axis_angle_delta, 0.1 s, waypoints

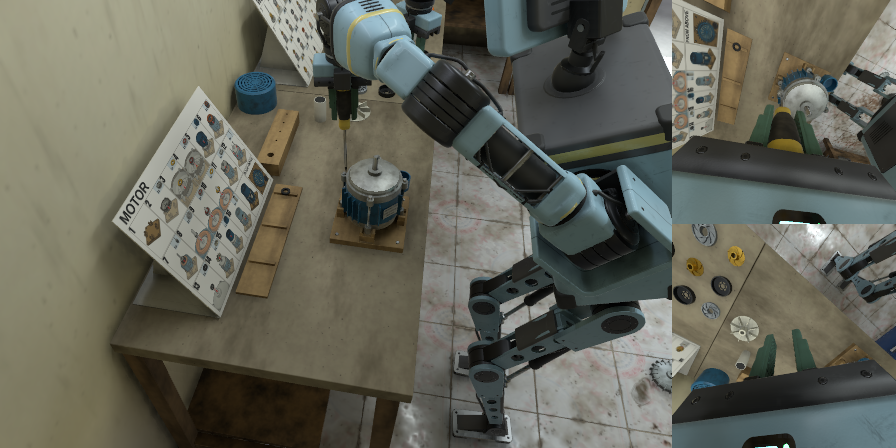R 395 -352 232, 0 0 -100, -77 64 0, 24. L 513 -4 286, -6 5 -100, -99 -15 5, 29. Base. Camera 374 877 927, 12 -66 -74, -98 -18 1

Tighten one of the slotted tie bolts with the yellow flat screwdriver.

right position: 0.1 0.0 0.0
left position: 0.8 0.1 -0.3; rotation: -0.53 -0.85 0.01 1.4; gripper: 0.0
base: 0.0 0.0 0.0
